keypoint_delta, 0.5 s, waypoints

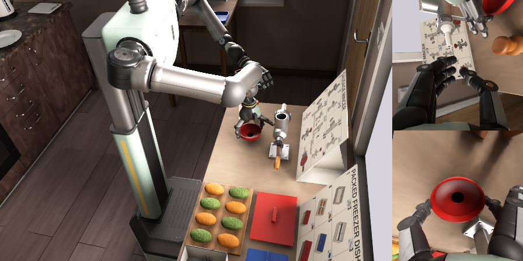R 118 1111 1188, 1 100 -1, 92 -1 39, 95, tips 0 -58 145, 23 99 132, 0 55 146, -23 103 129. L 210 991 1349, 52 35 -78, -20 94 29, 5, tips 0 13 145, 23 -11 147, 0 -11 147, -23 -11 146. Base. Camera 1154, -8 67 74, 99 11 0

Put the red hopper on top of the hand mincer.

R500490500516499507484499493t500512501i500492506m500480500r500490509 L500500500499504501501496499t500500500i500500500m500500500r500499501 B500500500
